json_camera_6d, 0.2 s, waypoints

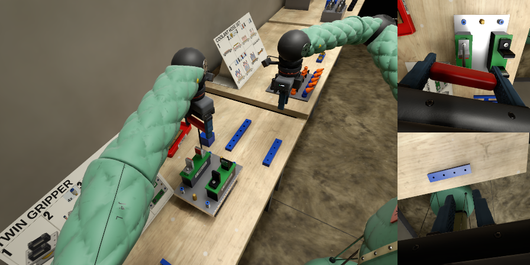R 300 -104 807, 11 72 69, 55 -62 56, 28. L -1 -16 704, 11 71 70, 68 46 -57, 83. Base. Camera 738, -11 -71 -70
{"right": {"position": [0.300, -0.104, 0.807], "rotation": [-0.825, -0.319, 0.467, 0.554, -0.617, 0.558], "gripper": 0.028}, "left": {"position": [-0.001, -0.016, 0.704], "rotation": [0.727, -0.533, 0.432, 0.678, 0.459, -0.574], "gripper": 0.083}, "base": [0.000, 0.000, 0.000]}

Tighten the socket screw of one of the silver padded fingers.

{"right": {"position": [0.300, -0.104, 0.807], "rotation": [-0.825, -0.319, 0.466, 0.554, -0.616, 0.559], "gripper": 0.028}, "left": {"position": [0.000, -0.014, 0.704], "rotation": [0.960, -0.256, 0.112, 0.258, 0.660, -0.705], "gripper": 0.060}, "base": [0.000, 0.000, 0.000]}
